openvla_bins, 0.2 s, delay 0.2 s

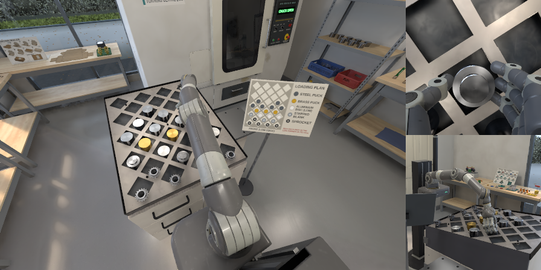R -133 -218 1152, -17 36 91, 81 -48 35, 71, tips 0 -46 176, 30 37 178, 0 48 178, -30 42 178. Base. Head -27 48. Camera 798, 0 -67 -74

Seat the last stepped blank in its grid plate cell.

128 125 124 128 128 128 88 128 136 125 128 123 126 128 125 127 128 124 126 128 128 128 128 128
